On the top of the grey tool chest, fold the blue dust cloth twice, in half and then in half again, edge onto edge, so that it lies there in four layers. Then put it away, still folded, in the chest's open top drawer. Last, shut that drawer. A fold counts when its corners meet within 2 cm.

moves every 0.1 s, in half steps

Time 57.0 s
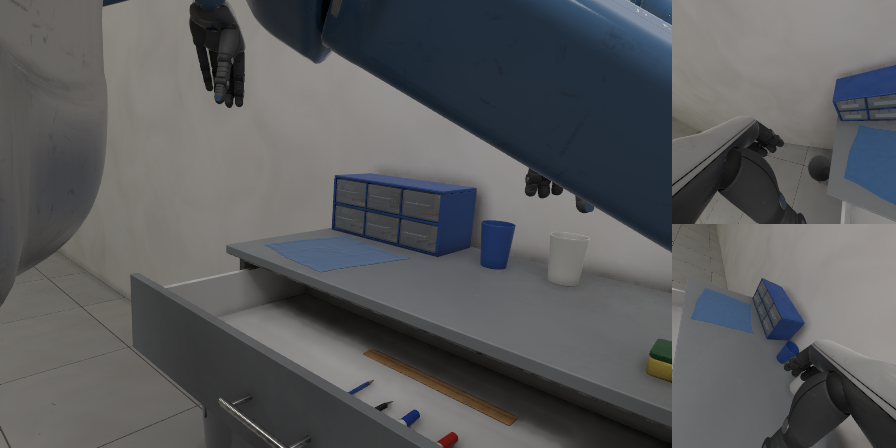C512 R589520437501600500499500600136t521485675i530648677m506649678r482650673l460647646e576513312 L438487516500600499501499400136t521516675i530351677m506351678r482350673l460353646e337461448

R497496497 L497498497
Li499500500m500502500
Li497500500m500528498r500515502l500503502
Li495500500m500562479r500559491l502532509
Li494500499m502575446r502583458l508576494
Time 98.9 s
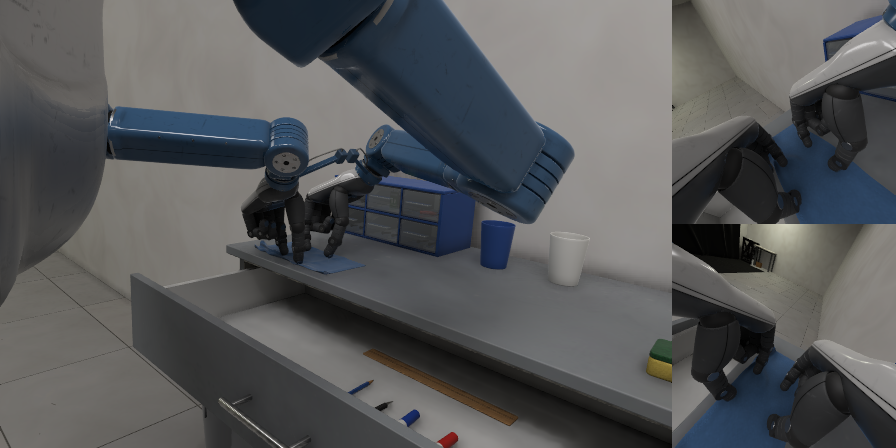C512 R494567513485597484426500567026t521533676i522600678m509562605r486557594l470556584e556508400 L476568499519597512552500415027t523467676i522400678m509438605r486443594l470445585e371501438

R499500499500500500500 L496510498500500500500t499493499i500507499m500500497r500499497l500499497
R499500499 Lt499489498i501511498m500501495r500500496l501500496
Lr500500496l501499496
R499502499i499500500 L497506500t499496500i500504500m500500495r500500496l501499496
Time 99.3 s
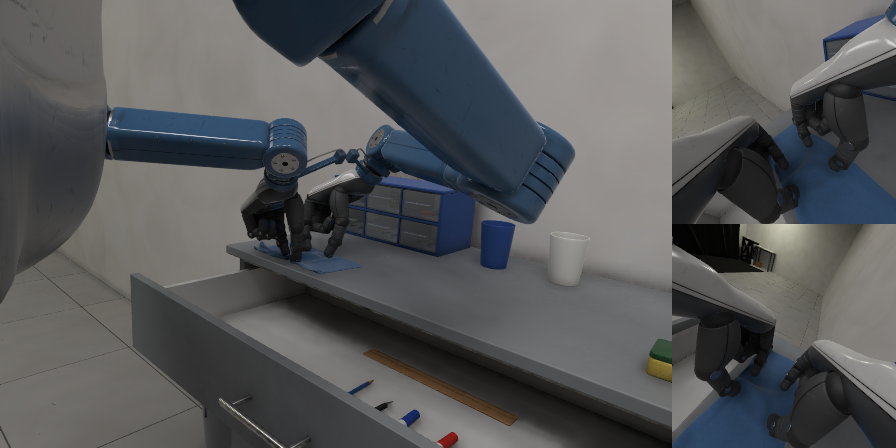C512 R494567513485597484426500568026t522533676i522600678m509562605r486557594l470556584e556508400 L476568499519597512552500415013t523458674i523409676m509439600r486443590l470444581e370501438

R499504499 Lt498501501i499499501m500500495r500500496
L496504498t498503501i499498501m500500496r500499496l500499497
L496504498m500499497r500499497l500499497
Rt499499501 Lt498503501m500498499r499498498l500500499
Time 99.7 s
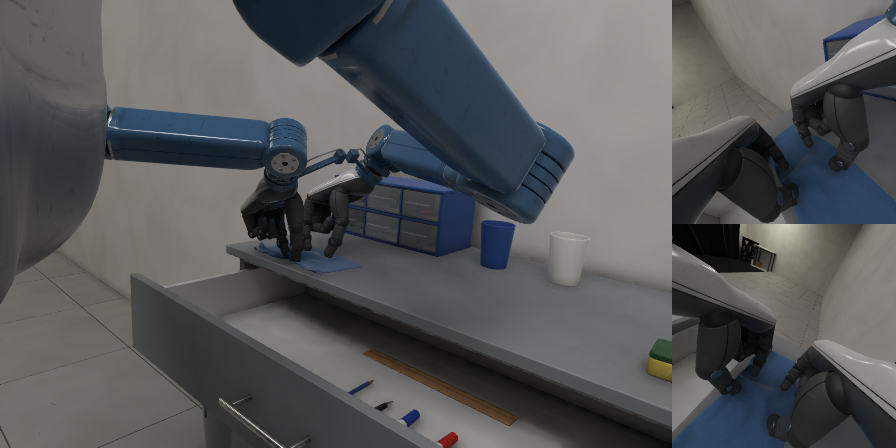C512 R494567513485597484426500568026t522533676i521600678m509562605r486557594l470556584e556509400 L476568499519597512552500415012t523458675i522409677m509438594r486442585l470442576e370501438

Li499497501m500499502r499499501l500501501
Rt499501501i500498500 Lt499500501i499500500m499500504r500500503l500501503
Rt499504500i500494500 Lt500489498i501511497r500500502
Rt499506500 L496506498t501476493i503524492m500500499r500500499l501500500
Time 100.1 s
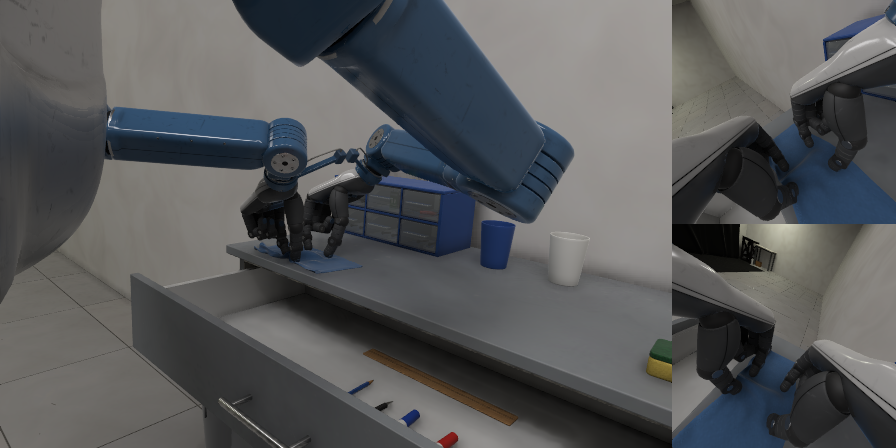C512 R494567513485597483426500568024t522534677i521597678m509562605r486557594l470556584e556508401 L476568499519597512552500415003t523451674i523415675m509438598r486442587l469443579e370501438

R497506497t499507500i500494500 L497506500t502469489i505530489m500499496r500499496l501499497
Rt499507499i500494500 Lt502477491i504522491m500500496
Rt499508499i500494500 Lt501482493i503517494m500500496r500499496l500499497
Rt499508499i500494500 Lt501478492i503521492m500499496r499499496l500499497
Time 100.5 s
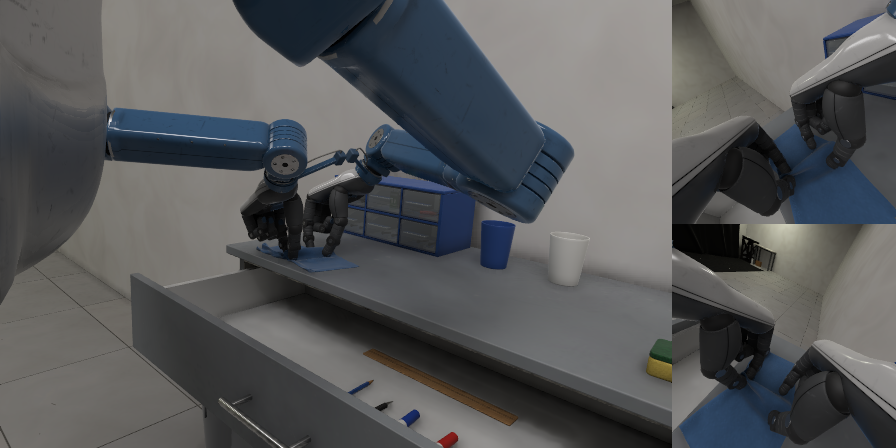C512 R494567514485598484426500568015t522540677i522590679m509562605r486557594l470556584e556508401 L476569499519597512552500415000t524444673i524423674m509438592r486441582l469442575e370502438

Ri501493500 Lt502476491i504522491
R499506496t499505500i501493500 Lt502475490i505524490m500499498r499498498l500499498
Rt499505500i501493500 Lt502474489i504525489
Rt499506500i501493500 Li503526489
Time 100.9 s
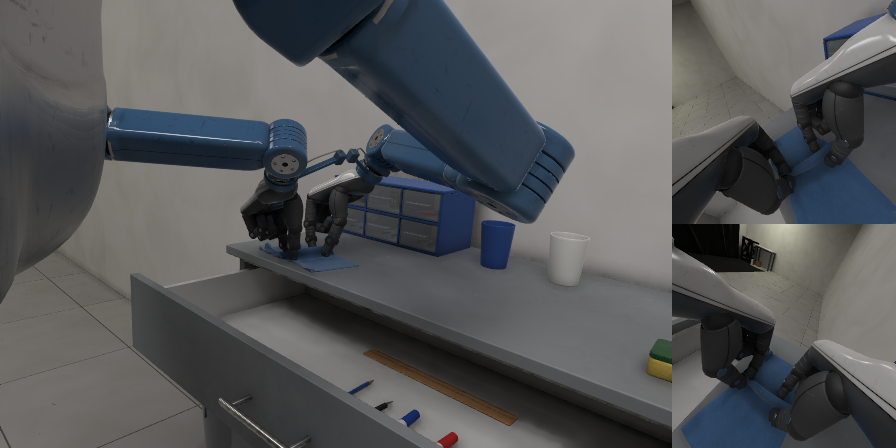C512 R494567513485598484426500568007t523543677i523582679m509562605r486557594l470556584e556508400 L476569499519597512552500415000t524444673i524423675m509436590r485439580l469441572e370501438

Rt499507499i501493499 Lt502473489
Rt499508499i501493499 Li504526488
Rt498508499i500494499 Lt501472489i503527488
Ri500496500
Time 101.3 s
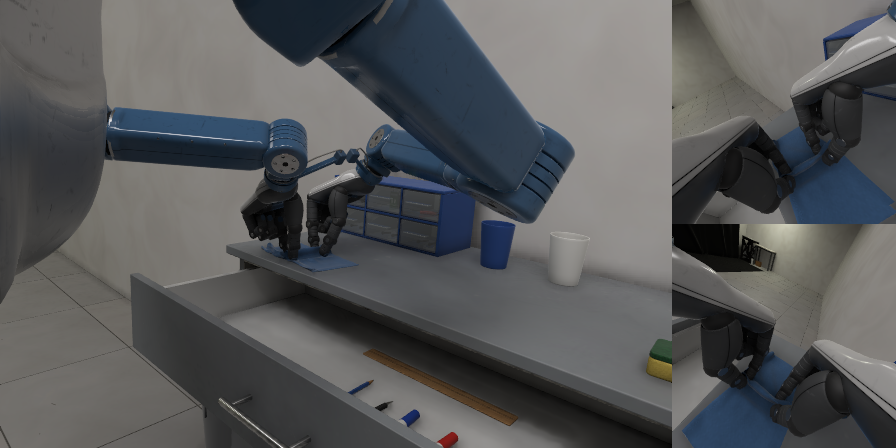C512 R494567513485598483426500568000t523549677i523574678m509562605r486557594l470556584e556508400 L476568499519597512552500415000t523444674i524423676m509436589r485439580l469441572e370501438

Rt498507499i500496499 L497504497t502471488
Rt499507499i501496499 Lt502470487i504529486
Rt499507499
Rt499509497i501492497m500500499
Rt501523492i504478491m500500496r500501496l500500497
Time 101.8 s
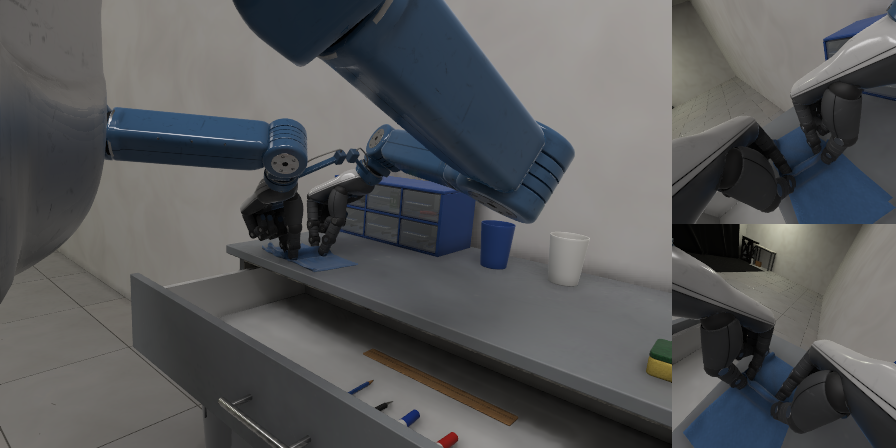C512 R494567513485598484426500568000t522551677i524574678m509562605r486557594l470556584e556508400 L476568499519597512552500415000t523444674i524423676m509436589r485439580l469441572e370501438

Rt503536485i507465484m500499495r500500496
Rt503539483i506462481m500500495r500500496l501501496
Rm500500495r500500496l501501496
Rm500500496r500500496
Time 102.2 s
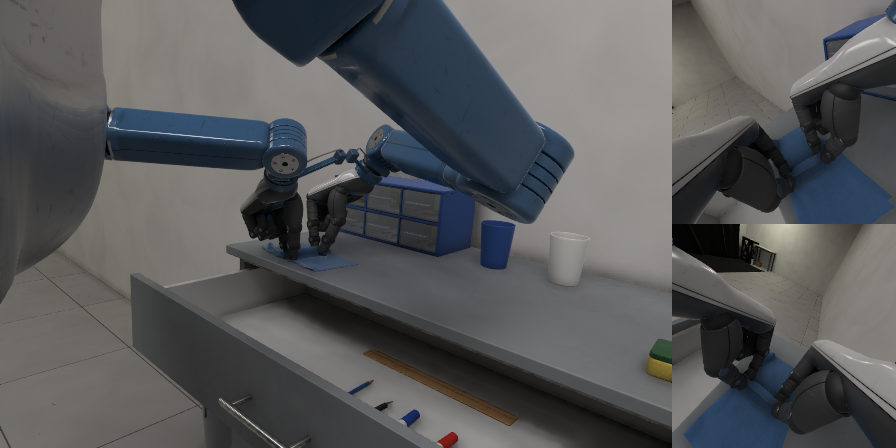C512 R493567513485597484426500568000t522552677i524572678m509562599r486557588l470557579e556509400 L476568499519597512552500415000t523444674i524423676m509436589r485439580l469441572e370501438

Rm500500496r500501496l500501497
Rt504540483i507463481m500500496r500501496l500501497
Rm500500496r499501496l500501497
Rm500500496r499501496l500501497
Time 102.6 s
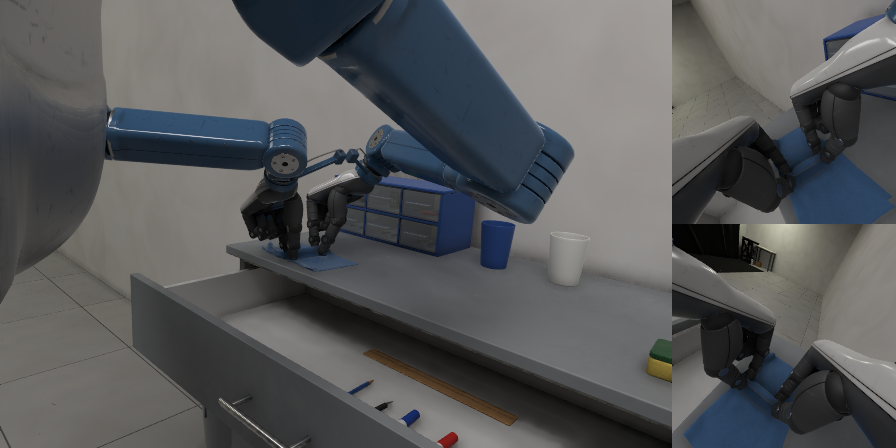C512 R493567513485597484426500568000t522552677i524572678m509562593r486558583l470558575e556509400 L476568499519597512552500415000t523444674i524423676m509436589r485439580l469441572e370501438

Rm500501497l500501497
Rm500502498r500502498
Rm500502498
Rr500502499
hold
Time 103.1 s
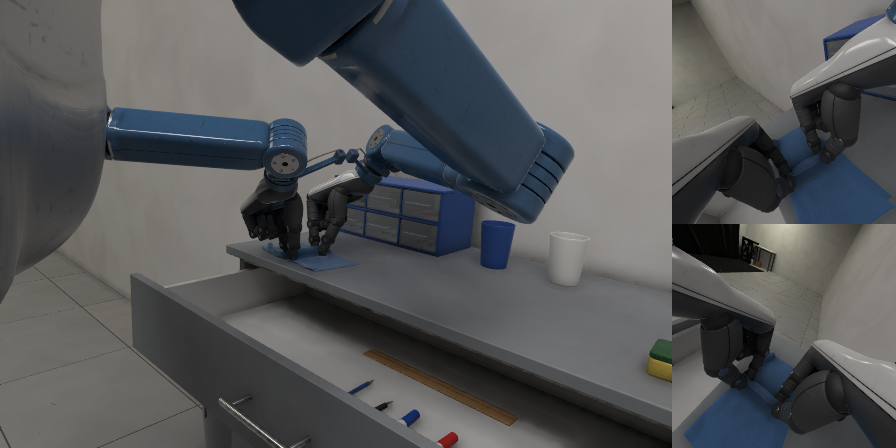C512 R494567513485597484426500568000t522552677i524572678m509564589r486561580l469559572e556509400 L476568499519597512552500415000t523444674i524423676m509436589r485439580l469441572e370501438

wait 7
R500484497 L497482497
R500462497 L497460497
R499442496503502503500t504537485i507465483 L497440500501502501500
R499432493504506504500t503530489i505472488m500501499r499501498l500501499 L497432497504506502500t502476491i504523490m500499499r500499499l500500499e497464514
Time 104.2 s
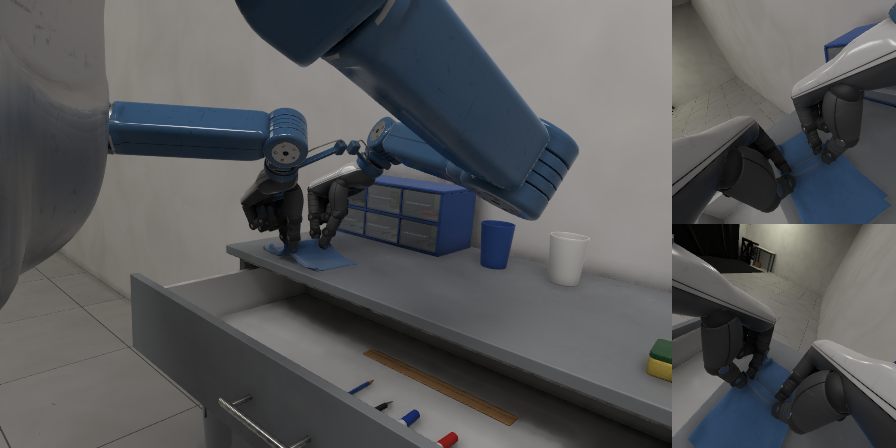C512 R494561513484597484427499568000t521552677i524572678m509564589r486561580l469559572e558507400 L476562499519597512552501414000t523444674i524423676m509436589r485439580l469441572e370499439

R502418490507510504500t502523493i504479492m500501498r499502498 L497420497507512504500t501481493i503518493e494456517
R505408490508514506500t501521493i503482493m500500499r499501499 L496408498510514507500t501480492i503520492e492448518
R505404490510516507500t501526491i502477490 L496404501510516507500t501476491i503524490l501500500e492446518
R506408492510518507500t501530489i501474488m500499501l501499501e529470476 L496408504510518507500t501473489i504527488e489448518
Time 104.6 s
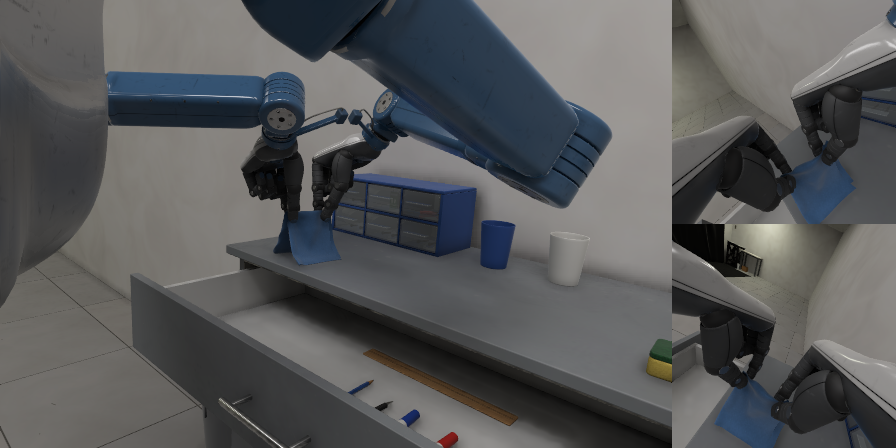C512 R494544512479597492434492574000t521551677i524571678m509564588r485562578l468560571e564501394 L476544500516597517543508410000t523444675i523423676m509436588r486438579l468441572e366489443

R514426495508522506500t504534488i505471487 L502426511508522506500t503469487i506530486e490456512
R523446498507528504500t505536486i507466484 L512446519508528503500t503468486
R530470500506534503500t505539483i507463481 L518472525507534502500
R533486500506536500500t506541482i508461480 L519486529504536499500
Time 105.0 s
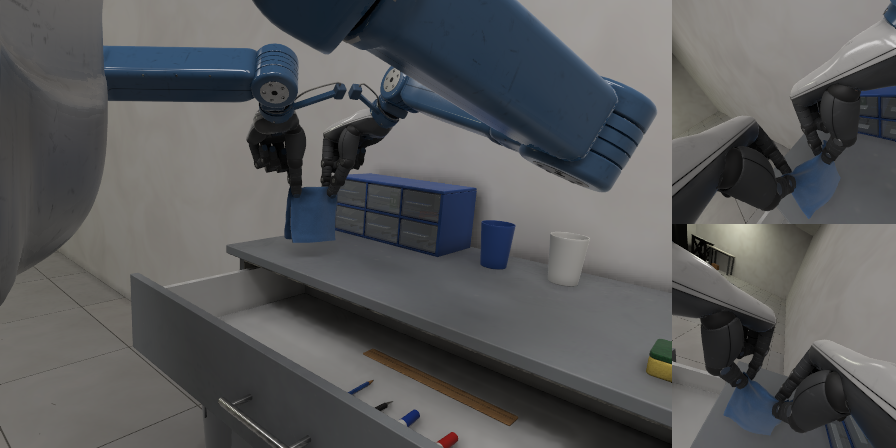C512 R499532513476597502450486585000t520553677i524573678m509564588r485562579l469559572e571495387 L478533504516597519525515404000t523444675i523423677m509436588r486438579l468441572e363481445

R533496500504536499500 L522496532503538497500i506531485
R531498501504538499500 L523498533504538496500e481496504
R531500501503538500500i508461480 L526500533506538497500
R531500501504538499500 L527500535504538496500
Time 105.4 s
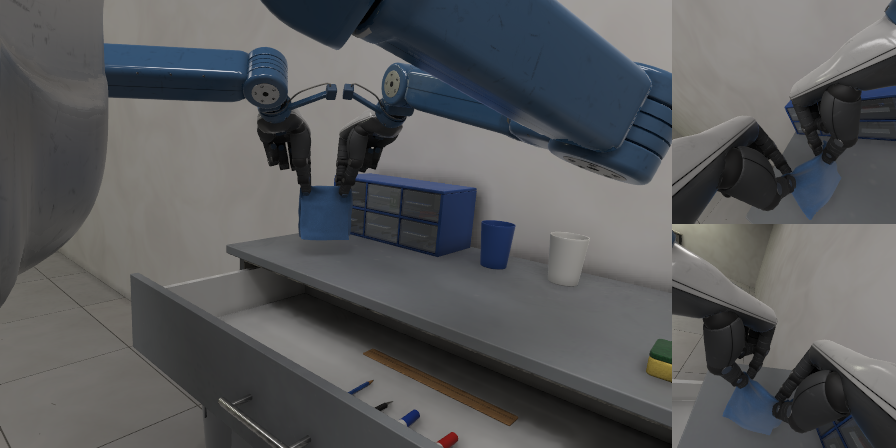C512 R506532514477597510474484595000t520553677i524572678m509564588r485562579l469559572e576493380 L484533511520597516498517401000t523444675i524423677m509436588r486438579l468441572e359479446

R531500501504538499500 L529502534504538496500
R528500501504538499500 L527500535504538496500
R527502502504536499500 L530498535504538496500
R527500502503536497500 L531498534504538496500e518498499
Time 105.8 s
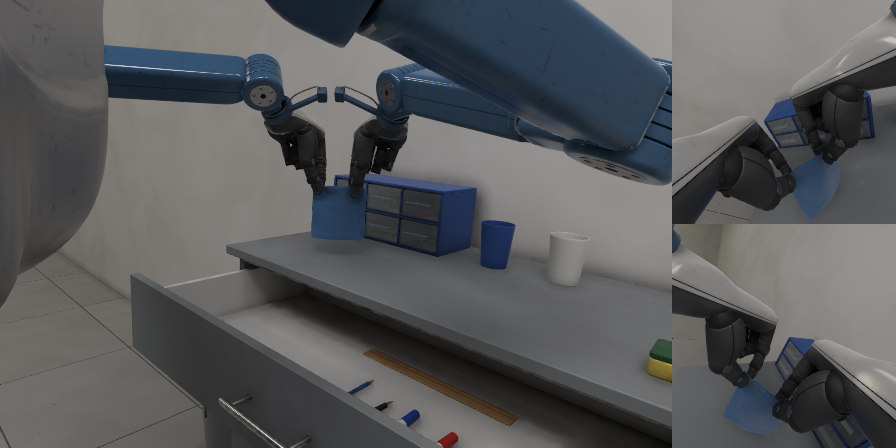C512 R513532515481596519501481598000t520553677i524572678m509564588r485562579l469559572e578493376 L490533518524596511471518406000t523444675i524423677m509436588r486438579l468441572e359478446

R527502502503538497500 L533500532506538495500e524494499
R524500502503538497500 L533498535506536495500e531500495
R523502504503538497500 L533498535506536495500e544502494
R520502504503538497500 L536498532504536496500
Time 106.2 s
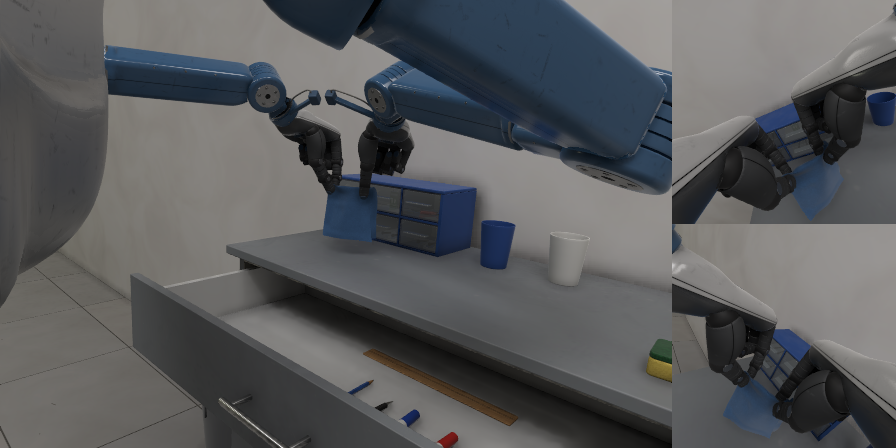C512 R519532516487596526527478594000t519553677i524572678m509564588r485562579l469559572e577496376 L498534525527596506447521418000t524444675i524423677m509436588r486438579l468441572e365476446

R518502505503534497500 L531498531504534496500e564504487
R515500505502532496500 L530498527504530496500e571502483
R511500503502524496500 L522496521504522496500e566506483
R503500500500514497500 L511496509e543506487
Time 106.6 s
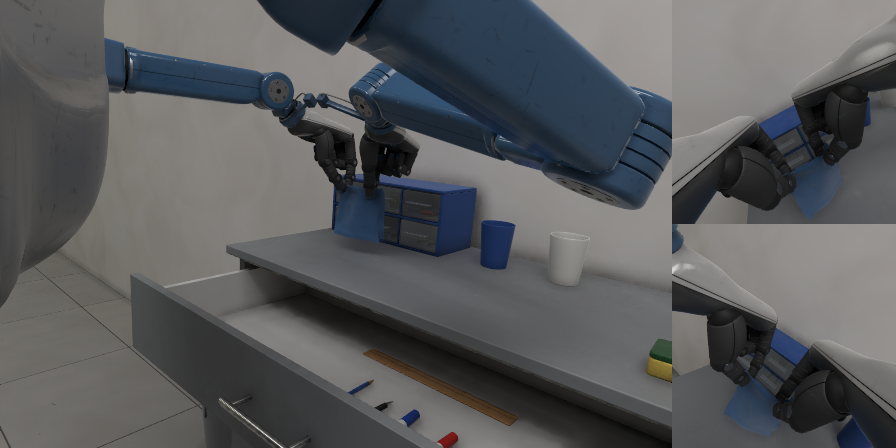C512 R523532518494595530547476585000t519553677i524572678m509564588r485562579l469559572e574500379 L505533531529596502430522432000t524443675i524423677m509436588r486438579l468441572e377475444

hold
Rt506538484i507463482 Lt501470487i505529486
R497496497t505531488i506470486m500501499 Lt501477491i504522491m500500499r500500499
Rt504524492i504477491m500501498r500501498l500501499 L496498496501500499500t499484494i502516494m500500498r500499498l500499499
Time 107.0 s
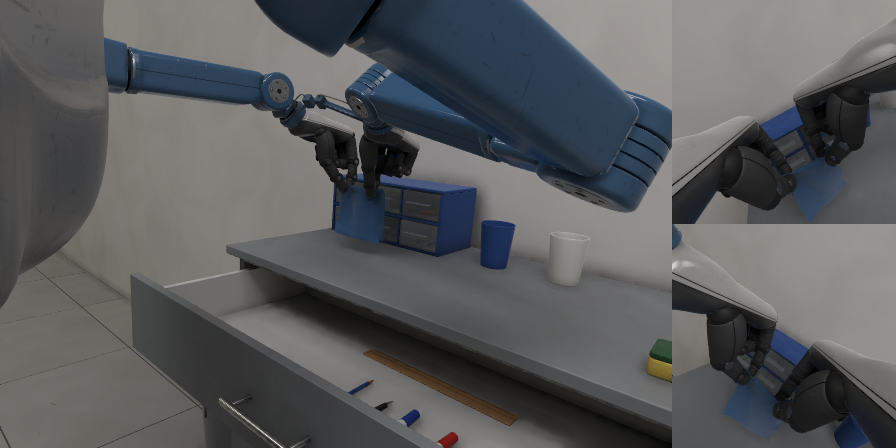C512 R523533518495595530548476584000t519553677i524572678m509564588r485562579l469559572e573500380 L505533532530595502430524433000t524443675i525423677m509435588r486438579l468441572e377475444

Rt504521493i504480492m500501499r500500499 Lt499487496i501513496m500500499r500500499
Ri504480492m500500501l501500500 Lm500500501l501500500
R496508496r500500501 L497508494
R495530494 L495530491t500485495i502514495r500500501l501501501
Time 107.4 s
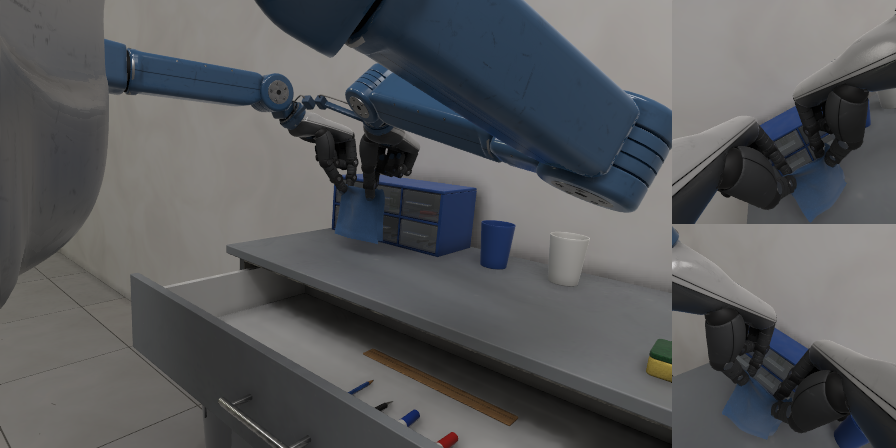C512 R523533518495595530548476584000t522552677i528572679m509565588r485561578l468560571e573501380 L505534532530595503430524433000t524444676i524423677m509436588r486438578l468440571e377475444

R490546490 L491546487
R486550483 L485548481
R480538472l500500501e500512489 L478538474
R470524462 L470522462e460512507
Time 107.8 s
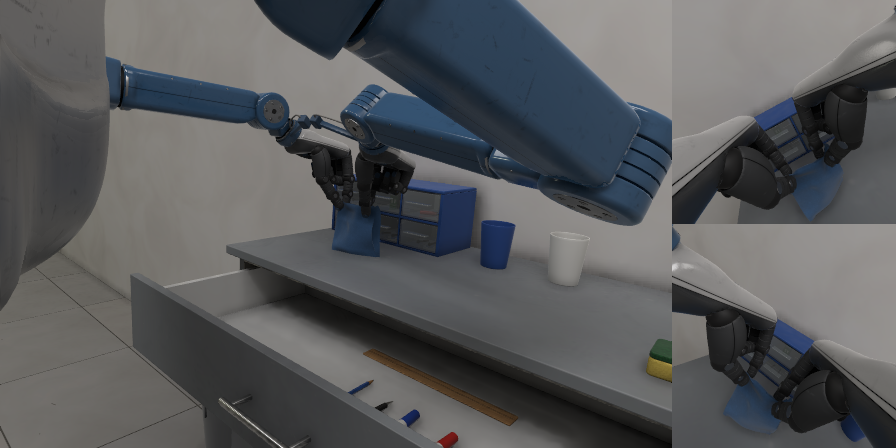C512 R521543515495595530548476584000t521553677i528572679m509565588r486562579l468560572e573504377 L503544529530595503430524433000t524444676i524423677m509435588r486438579l469441572e372481444

R468512456t502523492i500478491m500499501 L465510456t500481493i503517493e447502508
R465510456t502527491i501474489 L463508455t500478491i503521491e453504508
R465518456t503531489i502471487 L463516455t501474490i504524490e455512504
R466526458500500497500t504535487i504468485 L465526453499502499500t501471488i505528488e455520501
